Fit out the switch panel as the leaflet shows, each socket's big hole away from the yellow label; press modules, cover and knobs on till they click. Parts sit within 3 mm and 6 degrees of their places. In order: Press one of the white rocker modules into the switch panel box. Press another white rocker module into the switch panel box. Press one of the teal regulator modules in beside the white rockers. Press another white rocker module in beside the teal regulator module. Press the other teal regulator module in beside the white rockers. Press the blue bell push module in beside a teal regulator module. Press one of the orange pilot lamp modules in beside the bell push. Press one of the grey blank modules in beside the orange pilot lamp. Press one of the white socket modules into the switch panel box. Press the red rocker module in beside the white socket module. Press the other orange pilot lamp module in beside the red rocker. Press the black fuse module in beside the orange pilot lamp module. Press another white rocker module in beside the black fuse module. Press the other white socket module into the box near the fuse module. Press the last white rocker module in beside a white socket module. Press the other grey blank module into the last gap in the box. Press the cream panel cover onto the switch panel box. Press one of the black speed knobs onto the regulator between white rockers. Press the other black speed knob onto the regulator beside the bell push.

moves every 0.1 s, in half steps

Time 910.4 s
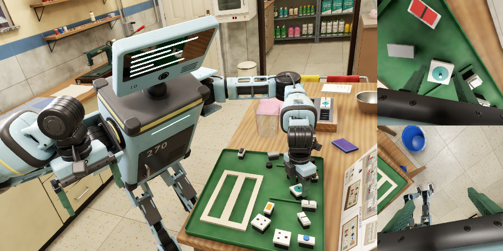C529 R427609373500600501422500438110e359590381 L568682437501600500529500404058e580616512

hold
hold
L500500500500500500460
L500500500500500500460
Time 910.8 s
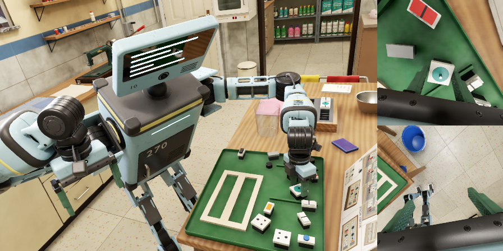C529 R427609373500600501422500438110e359590381 L568683437501600500529500404045e580617512

L500500500500500500460
L500500500500500500490
L500500500500500500490
L500500500500500500490
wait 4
L500478500
L500452500
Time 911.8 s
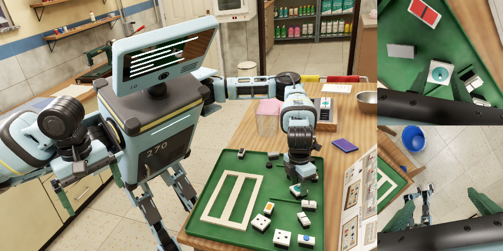C529 R427609373500600501422500438110e359590381 L568681437500600500529500404044e580616512

L504426506500496500500
L511416518500490500500e503460524
L528424543500486500500e506464550
L543444570502484500500e507480574
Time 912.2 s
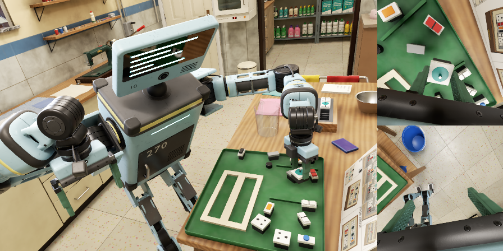C529 R427609373500600501422500438110e359590381 L570665441501600500535500406044e581609518

L553470586502482502500e505490586
L554486592500482502500
L556496594500482500500
L558500594500482500500
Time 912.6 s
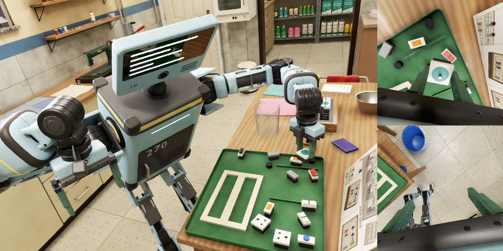C529 R427609373500600501422500438110e359589381 L582661461500600500547500412044e581609538

L556500592502482500500
L558500592502482500500
L558500594500484500500
L558500594500482500500
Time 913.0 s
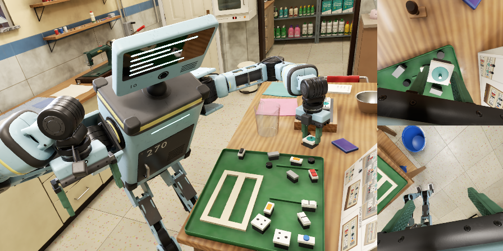C529 R427609373500600501422500438110e359589381 L594661481499600500558500418044e577611556

L556498594500482498500
L556498594502482498500
L556500594502482500500
L558500592500482500500
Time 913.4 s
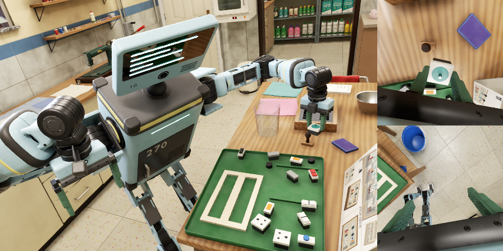C529 R427609373500600501422500438110e359589381 L606661501500600500568500427044e571613569

L558500594500482500500
L556500594500482500500
L556500594500482500500e481508529
L556498592502484498500e485508521
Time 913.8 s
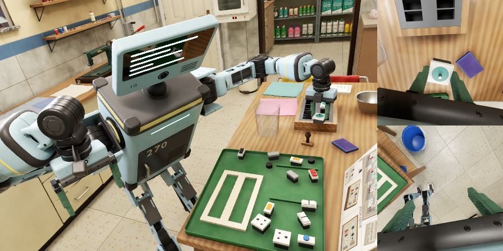C529 R427609373500600501422500438110e359590381 L618661522499600499578500437044e566614577

L558498592502484498500e489506516
L558498594500482500500e492502510
L556504594500482500500e496502504
L554510592502482498500
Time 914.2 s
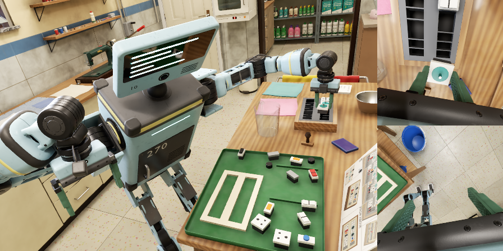C529 R427609373500600501422500438110e359590381 L631661542499600499585500447044e564615580

L549518582502484498500
L543522570500486500500
L534524553500490500500
L523522537502492498500
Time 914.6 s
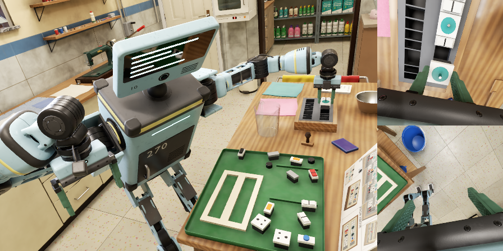C529 R427609373500600501422500438110e359590381 L640665557499600499590500456044e566615578

L515516521
L508508512500498500500
L504504504
hold
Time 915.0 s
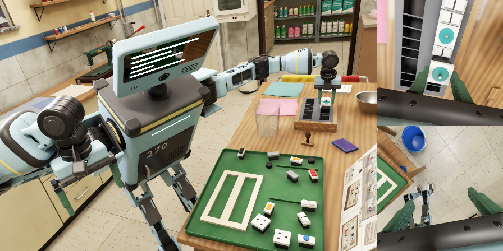C529 R427609373500600501422500438110e360590381 L642668561499600499591500459044e567615577

hold
hold
L498512502
L496524504502498500500
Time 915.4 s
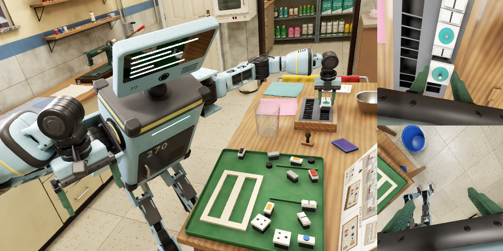C529 R427609373500600501422500438110e359590381 L642669561499600499591500459044e567615577

L496524504
L498516502500500500500
L500512500
L500516500
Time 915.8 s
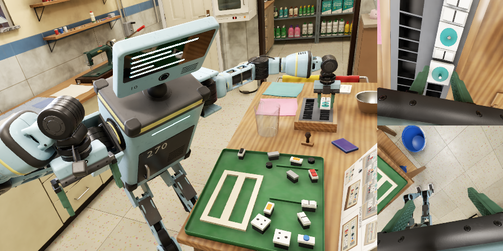C529 R427609373500600501422500438110e360590381 L641673561499600499591500459044e566616577

L500522500
L500524502
L500522500
L500520500
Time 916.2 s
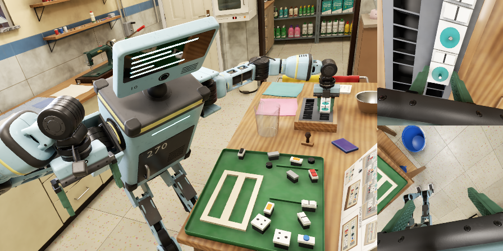C529 R427609373500600501422500438110e359590381 L641678561499600499591500459044e566616577

L500518500
L500518500
L500510502
L500500502
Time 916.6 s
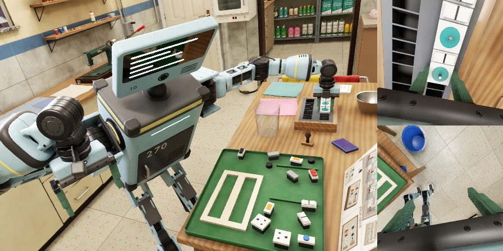C529 R427609373500600501422500438110e359590381 L641678561500600499591500459044e566616577

L500498502
hold
hold
L500498502500500500514
hold
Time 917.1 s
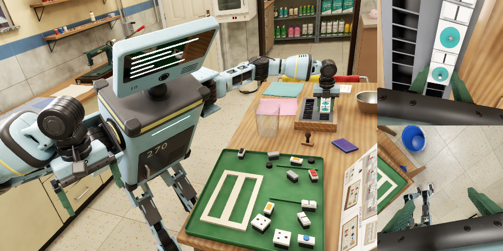C529 R427609373500600501422500438110e359590381 L641678561500600499591500459052e566616577

hold
L500498498
L500494498
L500476498
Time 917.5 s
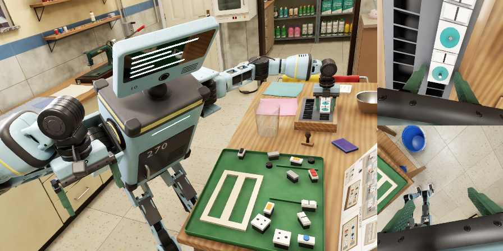C529 R427609373500600501422500438110e360590381 L641677561500600499591500459058e566616577

L496456494
L481450465
L469456435
L458472410
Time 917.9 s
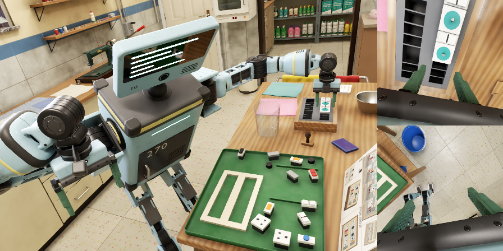C529 R427609373500600501422500438110e360590381 L637667551500600500591500459058e565615579

L452488400
L450500398
L450502396
L448502396498498500500
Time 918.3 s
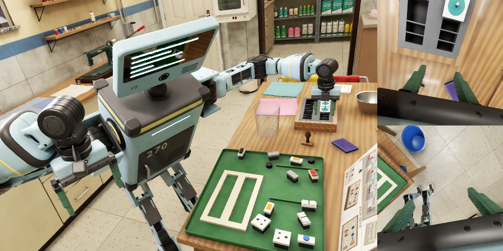C529 R427609373499600501422500438110e360590381 L626666530500600500591500459058e565615578

L448502396
L450500396
L450500396
L448502398
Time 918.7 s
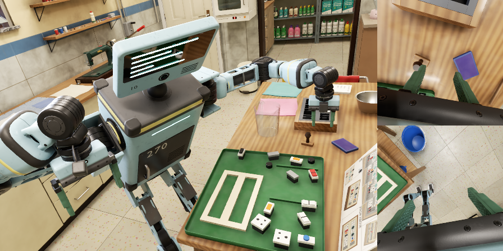C529 R427609373499600501422500438110e360590381 L615666507501600500592500460058e570616572

Re500500500 L448502398e528498449
L450500398e528496443
L450500398e529494437
L448504398498500502500
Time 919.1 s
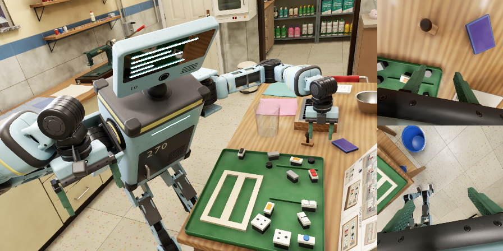C529 R427609373499600501422500438110e360590381 L604667486500600501592500460058e576615559

L450500396
L450500398
L450500398
L450502398
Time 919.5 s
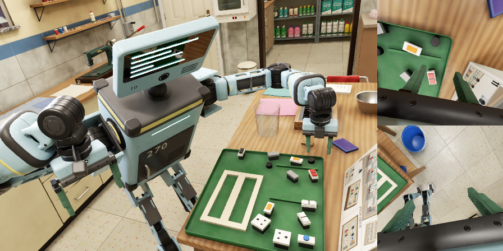C529 R427609373499600501422500438110e360590381 L594667463500600500592500460058e581615542

L450502398e508496408
L450502398500498500500e504494404
Re500500502 L450500398
L448502400
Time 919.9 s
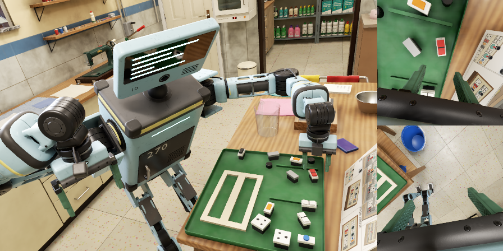C529 R427609373500600501422500438110e360591381 L583667441500600501592500461058e582615521

L450494396
L450506400
L450500398
L450500398
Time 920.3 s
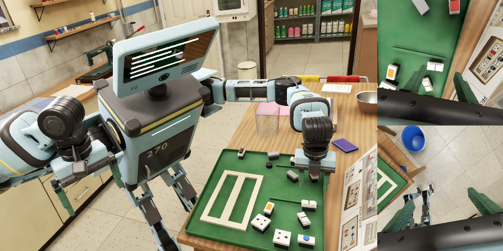C529 R427609373499600501422500438110e359590382 L572667419500600501592500461058e577615499

L450502398
L450508398
L452514402e436500405
L457522412
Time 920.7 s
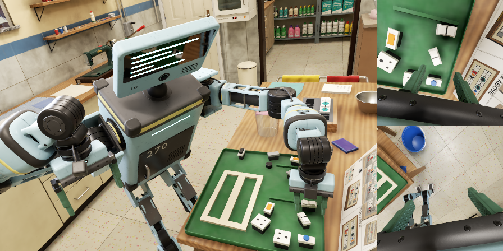C529 R427609373500600501422500438110e359590382 L561669398500600501592500461058e565616477

L465528427
L474530445
L482524459
L489516474
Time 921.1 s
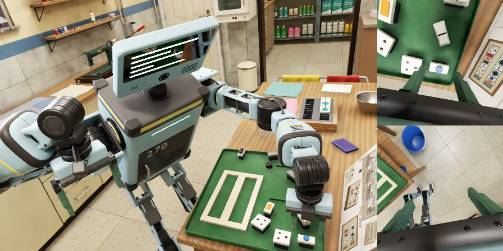C529 R427609373499600501422500438110e359589382 L556675387500600501592500461058e552618464

L495510486
L498506494
hold
hold
hold
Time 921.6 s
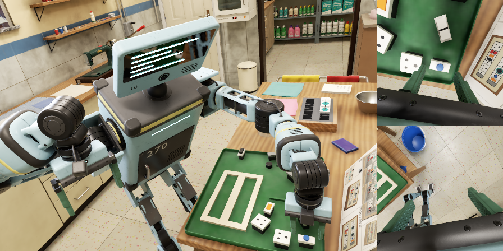C529 R427609373500600501422500438110e359589382 L555676386500600500592500461058e550619462

L502514504500496500500
L502526508
L502530506502498500500
L500524502
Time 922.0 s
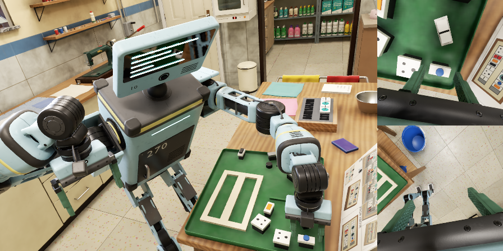C529 R427609373500600501422500438110e359590382 L556680387500600501593500463058e551622463

L498518500
L500512500
hold
hold
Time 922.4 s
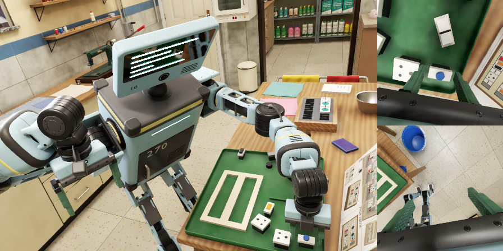C529 R427609373500600501422500438110e359590382 L556683387500600501593500463058e550623463

L500500500500500500460
L500500500500500500460
L500500500500500500460
L500500500500500500490
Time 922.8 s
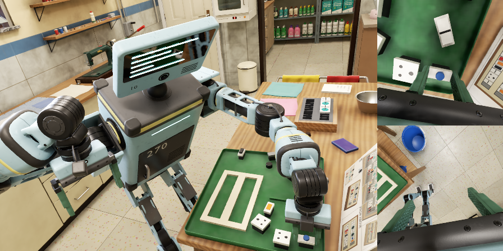C529 R427609373500600501422500438110e359590382 L556683387500600501593500463044e550623463

L500500500500500500490
L500500500500500500490
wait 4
L500476500
L500450500
L504424508e516456511
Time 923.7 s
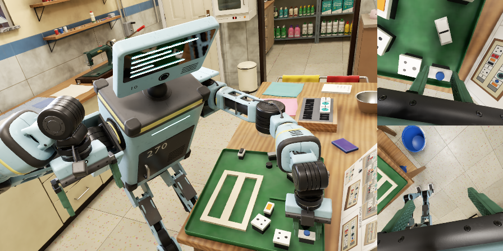C529 R427609373500600501422500438110e359590382 L556676387500600501593500463044e551621463

L509416522e529452525
L524424551e554460548
L539446578500500502500e573474575
L548470594
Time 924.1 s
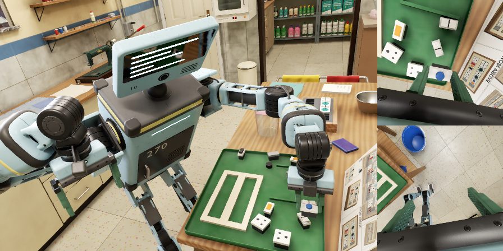C529 R427609373500600501422500438110e359590382 L562661399501600500593500463044e561612473

L550488600
L550500602
L550500602e552504600
L550502604e544500602
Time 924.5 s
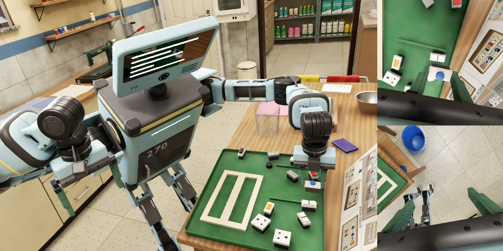C529 R427609373500600501422500438110e359590382 L572661421500600500593500463044e575613495

L550502604500502500500e536500602
L550500602e528502603
L550500602e520502601
L552500602e512502597
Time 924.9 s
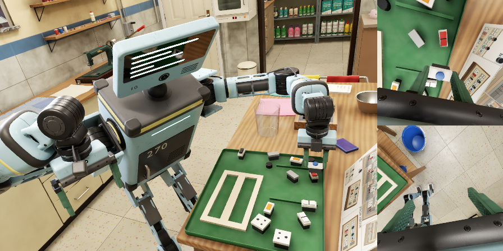C529 R427609373500600501422500438110e359590382 L583661443500600500592500462044e581613517

L552500600e506502596
L550500600
L550502602
L550498602500502500500
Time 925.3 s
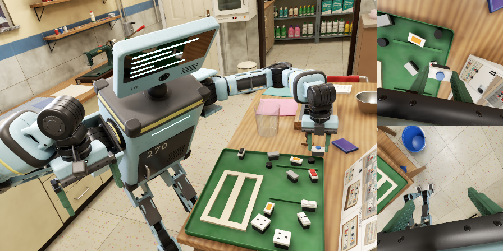C529 R427609373500600501422500438110e359590382 L594661465500600499592500462044e581614538

L550502602
L550500600
L552500602502500500500
L552500602
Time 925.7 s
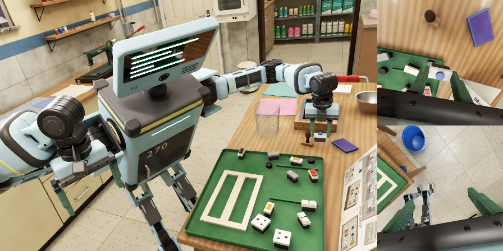C529 R427609373500600501422500438110e359590382 L605661487500600500592500461044e577615556

L550498602
L550500600
L550500602
L550500602
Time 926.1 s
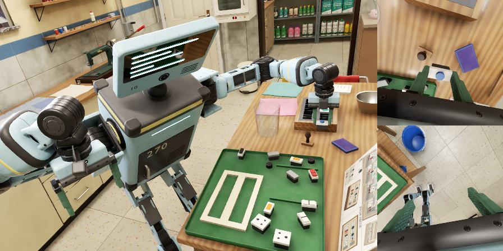C529 R427609373500600501422500438110e359590382 L615661509500600499592500461044e571615569

L550500602502502500500
L550500602
L552500602
L550504600
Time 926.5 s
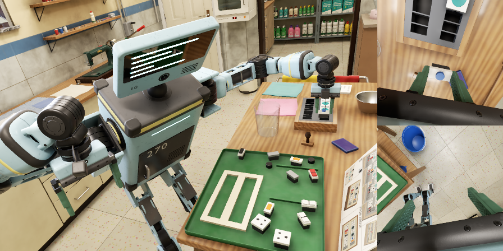C529 R427609373500600501422500438110e359590382 L626661530499600499592501460044e566615577

L548510598
L544516590
L539522576
L528524557
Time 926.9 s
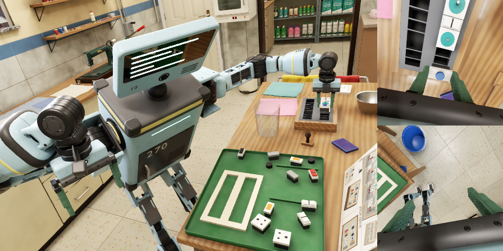C529 R427609373500600501422500438110e359590382 L635665548499600499592501460044e565614579

L520522541
L513514527
L507508514500502500500
L504504504
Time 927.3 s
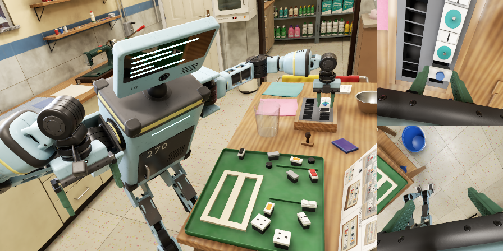C529 R427609373500600501422500438110e359590382 L637668554499600499591500459044e565615579

hold
hold
hold
L500512500
L500524500502500500500
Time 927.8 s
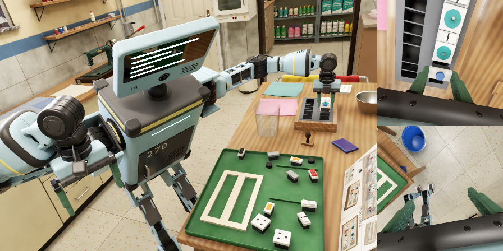C529 R427609373500600501422500438110e359590382 L638669553499600499591500459044e565615579

L500524500
L500516500
L500514500
L500516500
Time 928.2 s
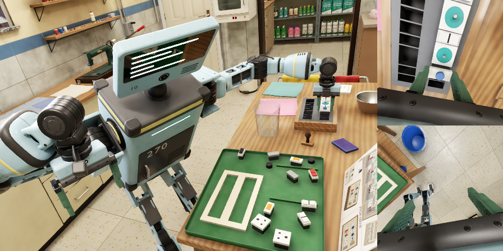C529 R427609373500600501422500438110e359590382 L638673553499600500591501459044e565615579

L500520500
L500524500500500500500
L500526500
L500526500
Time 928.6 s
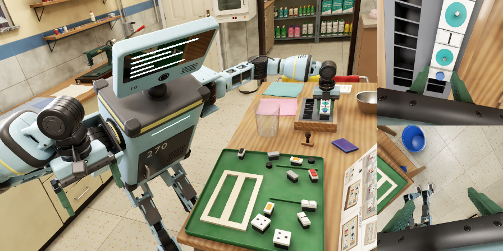C529 R427609373500600501422500438110e359590382 L638677553500600500591500460044e565615578

L500524500
L500520500
L500510500
L500500500
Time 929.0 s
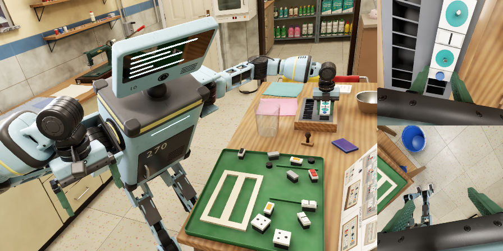C529 R427609373500600501422500438110e359590382 L638678553500600500591500460044e565615578

L500498500
hold
hold
L500498500500500500514
hold
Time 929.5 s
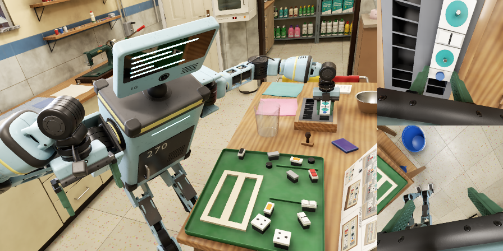C529 R427609373500600501422500438110e359590382 L638678553500600500591500459044e565615578

hold
L500498500
L500496500
L500476500
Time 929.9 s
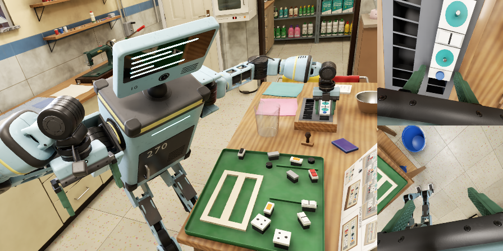C529 R427609373500600501422500438110e359590382 L638677553500600500591500459058e565615578

L496456494500496500500
L477450471500488500500
L458456444500480500500
L443472426500476500500
